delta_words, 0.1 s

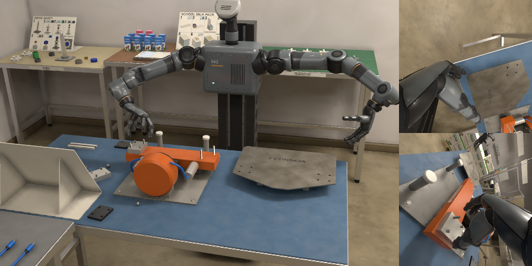R -283 842 1846, -9 89 -44, 97 -2 -25, 77, tips 17 0 124, 28 94 125, 6 93 125, -13 40 66. L 593 830 1805, -95 26 -15, -26 -97 -3, 96, tips 17 13 122, 29 -106 123, 6 -107 125, -18 -107 121. Base. Camera 990, -1 41 91, 100 3 0

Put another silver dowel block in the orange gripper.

R left 1 up 10 tipaway 0 close 1t500500500i500498500m500500500r500500500 L right 0t500500500i500500500m500500500r500500500 B500500500
